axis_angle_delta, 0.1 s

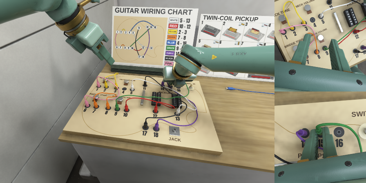R 660 -153 53, 57 1 -82, 2 -100 1, 10. L 572 97 213, 36 -34 -87, -69 -72 0, 35. Base. Head 0 41. Camera 191 0 408, 75 0 -66, 0 -100 0

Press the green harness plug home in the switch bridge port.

right position: 0.0 0.0 -0.4; gripper: 0.0
left position: 0.0 0.0 0.0
base: 0.0 0.0 0.0
